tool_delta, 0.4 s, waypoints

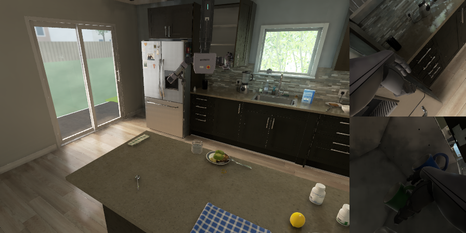R 1023 273 3366, 36 21 91, 93 0 -37, 96, tips 15 -10 124, 26 103 125, 5 104 125, -16 104 122, -39 101 104. L 143 657 3062, 7 100 5, -78 9 -62, 35, tips 15 -21 125, 23 -72 125, 5 -72 125, -11 -40 66, -27 -38 60. Base. Camera 852, 0 37 93, 100 0 0

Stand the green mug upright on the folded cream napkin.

R507507543507500498500t500500501i500500500m500500500r500500500l500500500 L500500500t500500500i500500500r500500501l500500499 B500500500
